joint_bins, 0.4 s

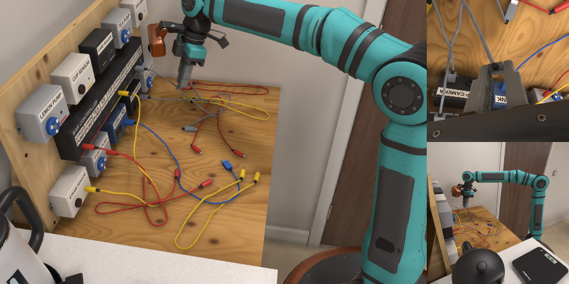R joints 57 4 91 16 78 -71, 472 -528 153, 28 6 -96, -20 98 0, 16. Camera 555 428 738, -13 -75 -65, -98 18 -1

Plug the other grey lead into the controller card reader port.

132 125 138 160 97 141 0
